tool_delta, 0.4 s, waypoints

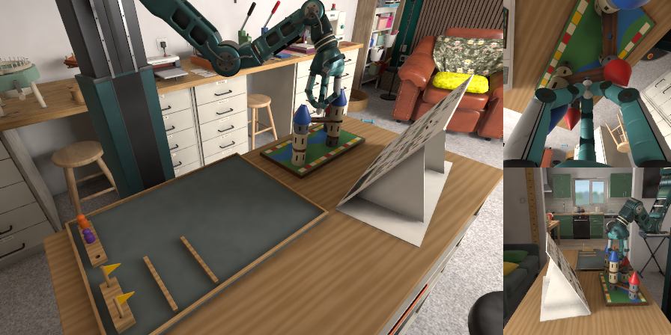R 208 304 808, -3 100 5, -70 -5 72, 9, tips 0 -12 152, 11 7 152, -12 7 152. Base. Camera 470, -1 56 83, 100 2 0

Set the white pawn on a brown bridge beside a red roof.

R501499507502500501491t500508497i490495495m510494495
